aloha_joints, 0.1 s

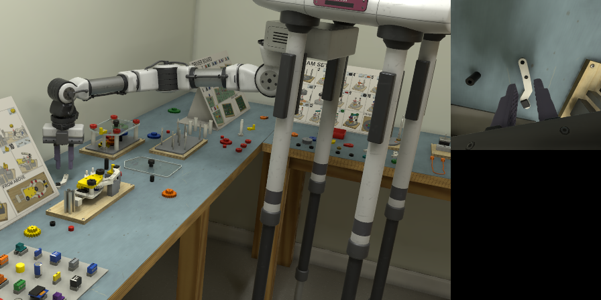R joints -10 81 -88 72 -99 89 128, 666 450 53, -1 0 -100, -72 -69 1, 24. Torso joints 681. Base. Camera -516 1405 661, 51 -79 -34, -82 -57 9
[-0.183, 1.415, -1.533, 1.250, -1.721, 1.562, 2.236, 0.22, 0.681, 0.000, 0.000, 0.000]

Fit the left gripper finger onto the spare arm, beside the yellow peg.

[-0.178, 1.412, -1.537, 1.252, -1.725, 1.557, 2.233, 0.22, 0.681, 0.000, 0.000, 0.000]
